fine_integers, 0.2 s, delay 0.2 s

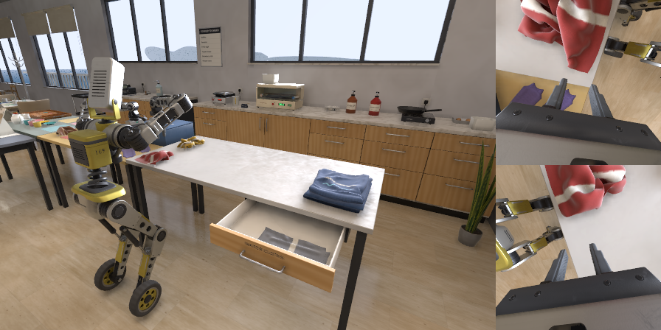R 360 -19 1022, 0 0 -100, 100 0 0, 42. L 358 221 978, 0 0 -100, -100 0 0, 42. Base. Camera -694 -1298 1448, 80 48 -37, 51 -86 1
36012,-1947,102248,22195,22182,-22,4190,35753,22052,97817,-22202,22188,10,4217,0,0,0

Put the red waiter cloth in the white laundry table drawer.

36013,-1941,102251,22195,22180,-21,4190,34537,22233,92306,-22299,22091,11,4217,0,2,-3
